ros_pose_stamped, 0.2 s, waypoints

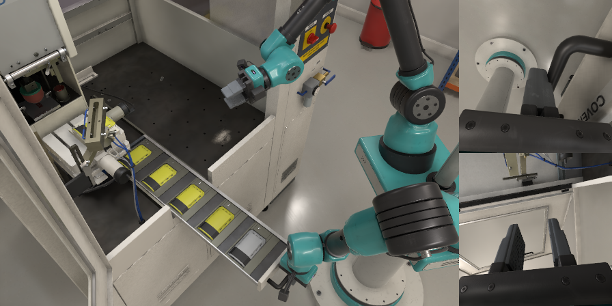R 629 -209 391, 93 28 -25, -21 -17 -96, 33. L 497 185 3, -1 1 -100, 63 -78 -1, 0. Camera 761 580 1098, -11 -63 -77, -99 17 0
right_pose: {position: {x: 0.6292, y: -0.2088, z: 0.3906}, orientation: {x: -0.659, y: 0.438, z: -0.389, w: 0.472}}
right_gripper: {position: 0.0335}
left_pose: {position: {x: 0.4974, y: 0.1849, z: 0.0034}, orientation: {x: -0.942, y: -0.335, z: 0.003, w: 0.005}}
left_gripper: {position: 0.0000}

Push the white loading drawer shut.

right_pose: {position: {x: 0.6293, y: -0.2091, z: 0.3905}, orientation: {x: -0.659, y: 0.438, z: -0.389, w: 0.472}}
left_pose: {position: {x: 0.5089, y: 0.1706, z: 0.0034}, orientation: {x: -0.943, y: -0.332, z: 0.002, w: 0.003}}
